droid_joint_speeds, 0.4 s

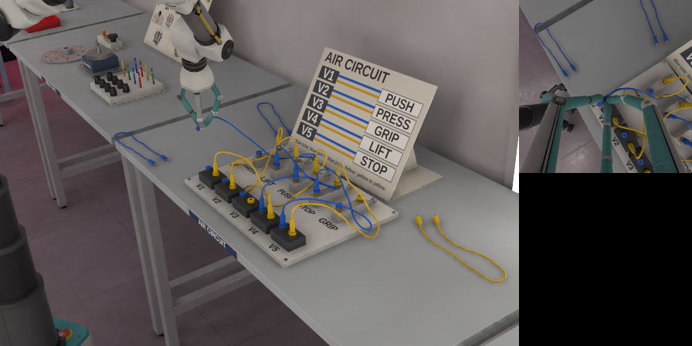R joints 12 112 -54 115 -64 26 -93, 363 -448 156, 31 20 -93, -4 -97 -22, 4, tips 0 -11 198, 5 6 197, -3 6 197. Torso joints 519. Base. Camera -1042 -1351 902, 78 41 -48, 43 -90 -7

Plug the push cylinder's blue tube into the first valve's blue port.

[-0.94, 0.42, 0.05, 0.37, 0.25, -1.49, -0.04, 0.92, 0.000, -0.013, 0.007, 0.015, 0.006, 0.010, -0.012, 0.006, 0.009, 0.000, 0.000, 0.000, 0.000]
